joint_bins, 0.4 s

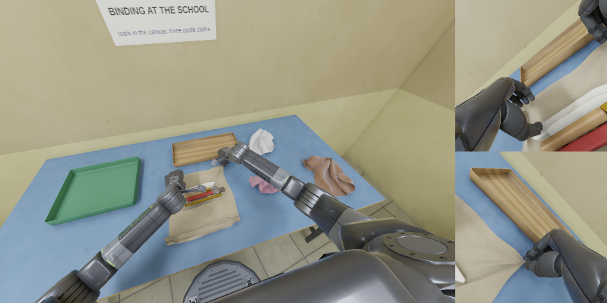R joints 36 23 -44 79 23 -57 26, 570 -145 23, 5 0 -100, 98 21 5, 0, tips 15 42 125, 22 51 126, 4 47 126, -12 47 122, -28 49 109. L joints 27 22 -56 97 -14 -65 64, 505 74 32, 31 1 -95, -95 0 -31, 45, tips 14 -17 124, 21 -77 125, 4 -77 126, -13 -77 122, -27 -79 109. Torso joints 371. Base. Camera 70 -22 663, 66 -19 -73, -27 -96 0

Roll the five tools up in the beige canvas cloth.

128 128 128 128 128 128 128 1 128 128 128 128 128 128 128 128 128 128 128 128 128 128 128 129 127 128 127 128 128 128 124 129 128 128 128 128 128 128 128 128 128 128 128 128 128 128 128 128 128 128
